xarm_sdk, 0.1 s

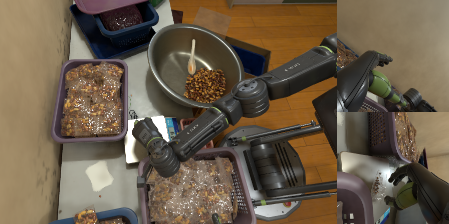R 611 -149 79, -30 -40 -87, 72 -69 7, 34, tips 15 22 125, 24 71 126, 6 71 125, -10 40 66, -21 39 59. L 538 165 275, 40 -91 13, -87 -42 -26, 96, tips 15 12 123, 21 -106 124, 4 -106 125, -13 -107 122, -28 -104 102. Camera 642 83 768, -15 -40 -90, -98 14 10
right.set_servo_cartesian([611.3, -149.0, 79.0, 175.4, 29.7, 44.0])
right.set_gripper_position(302)
right.move_thumb(14.6, 22.2, 124.6)
right.move_index(24.1, 71.4, 125.7)
right.move_middle(6.5, 71.3, 125.2)
right.move_ring(-9.8, 40.5, 66.1)
right.move_little(-21.4, 39.4, 59.0)
left.set_servo_cartesian([538.2, 165.1, 275.2, -62.9, -73.4, 177.9])
left.set_gripper_position(850)
left.move_thumb(15.0, 11.9, 123.1)
left.move_index(21.1, -105.6, 124.2)
left.move_middle(4.0, -106.2, 125.3)
left.move_ring(-12.6, -106.9, 121.5)
left.move_little(-28.1, -104.4, 102.2)

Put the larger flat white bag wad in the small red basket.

right.set_servo_cartesian([621.2, -141.3, 123.0, 176.6, 26.3, 46.3])
right.set_gripper_position(772)
right.move_thumb(15.1, -7.3, 124.1)
right.move_index(23.6, 101.0, 125.3)
right.move_middle(6.5, 100.9, 125.7)
right.move_little(-20.8, 38.9, 59.4)
left.set_servo_cartesian([538.1, 164.8, 275.4, -63.2, -73.3, 178.2])
